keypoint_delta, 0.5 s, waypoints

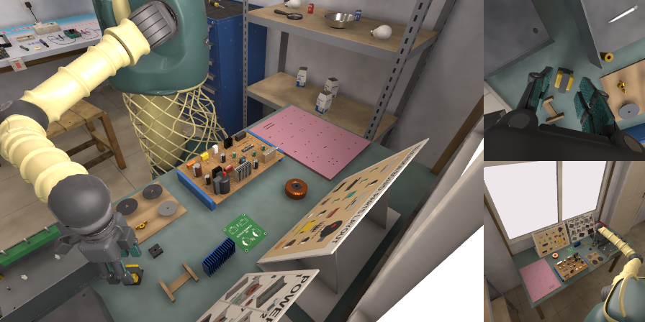R -267 564 270, 0 100 1, -1 -1 100, 50. Base. Camera 629, 0 68 74, 100 0 0

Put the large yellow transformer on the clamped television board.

R502502502500499499500500499 B500500500
